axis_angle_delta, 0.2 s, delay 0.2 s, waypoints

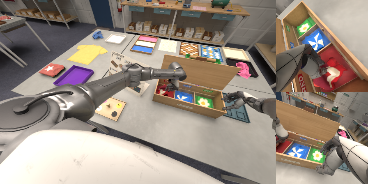R 546 -372 257, 4 26 -97, 98 -17 0, 49, tips 13 18 134, 25 83 135, 7 84 135, -11 84 131. L 672 -57 81, -1 43 -90, -3 90 43, 0, tips 16 -36 134, 23 -51 134, 7 -51 135, -11 -51 132. Base. Head 20 54. Camera 125 22 744, 54 20 -82, 34 -94 0

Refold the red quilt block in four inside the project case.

right position: 0.0 0.0 0.0; rotation: 0.47 0.05 0.88 0.3; gripper: 4.9; thumb: 0.0 0.1 0.0; middle: 0.0 0.0 0.0; ring: 0.0 0.0 0.0
left position: 0.1 -1.8 -2.7; rotation: -1.00 -0.03 0.00 7.5; thumb: 0.2 -2.3 -0.8; index: -0.2 1.2 -0.5; middle: -0.1 0.7 -0.3; ring: 0.0 0.0 0.0
base: 0.0 0.0 0.0
head: -0.1 -0.2
